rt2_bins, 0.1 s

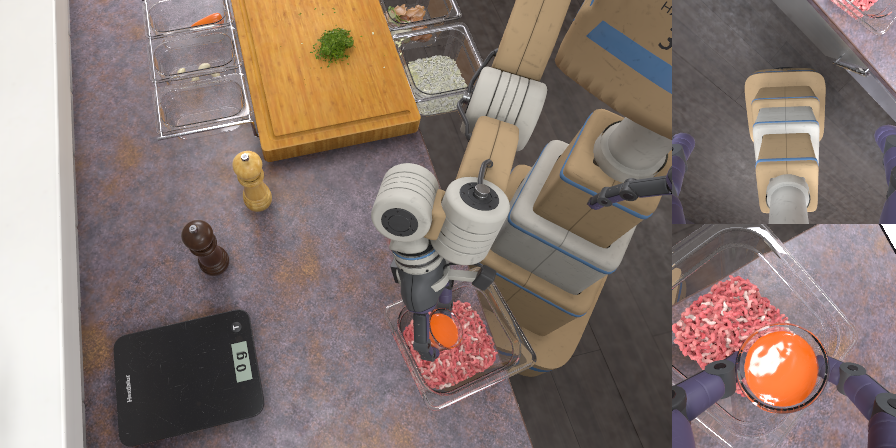R 554 -162 1043, 22 46 -86, 95 10 30, 43, tips 0 -32 146, 0 28 146. L 347 -4 1189, 0 0 -100, 0 -100 0, 126, tips 0 75 146, 0 -74 147. Camera 757 -202 1763, -34 -21 -92, -53 85 0

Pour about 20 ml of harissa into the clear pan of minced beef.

0 128 128 129 128 124 126 198 128 128 128 128 128 128 128 128 128 128 128 128 0 128 128 128 128 128 128
